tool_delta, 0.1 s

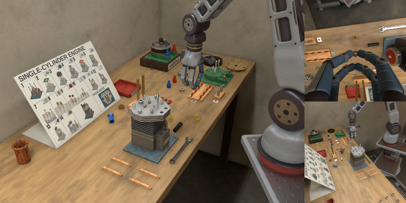R 159 593 1119, 0 100 1, -58 1 -82, 8, tips 18 -11 146, 18 13 146, -18 5 144, -18 -6 144. Base. Camera 761, 0 52 86, 100 0 0

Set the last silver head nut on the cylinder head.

R484561479499499463492t500506498i500490497m500497499r500503499 B500500500
